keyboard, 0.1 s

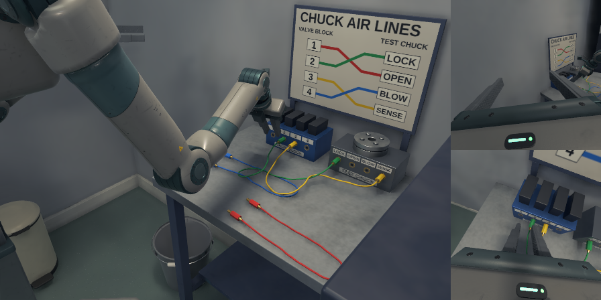R 143 537 1049, 29 83 49, 87 -1 -50, 30. L -307 265 1295, 97 7 23, 23 2 -97, 128. Base. Camera 629, -1 50 87, 100 2 0

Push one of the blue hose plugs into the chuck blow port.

R> a7 s2 q4
